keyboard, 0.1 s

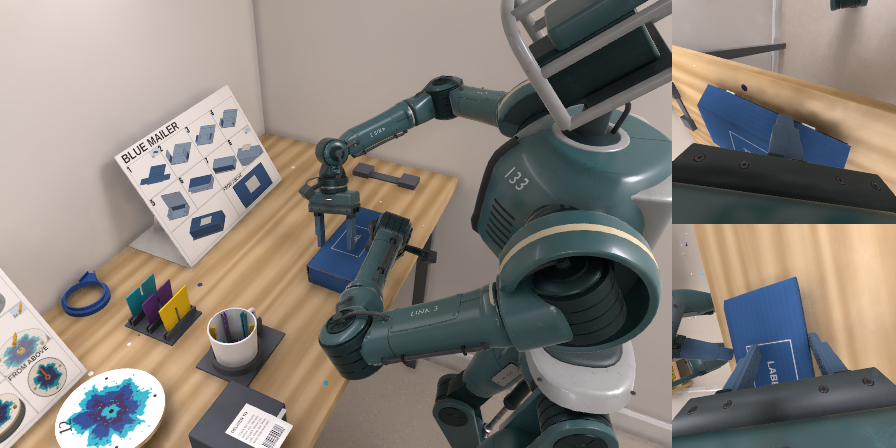R -5 807 980, 4 91 -41, -87 23 44, 67. L 101 829 921, -1 88 48, -51 41 -76, 0. Base. Camera 869, 0 61 79, 100 1 0

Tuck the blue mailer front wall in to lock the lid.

R> x1 L> a3 f1 w2
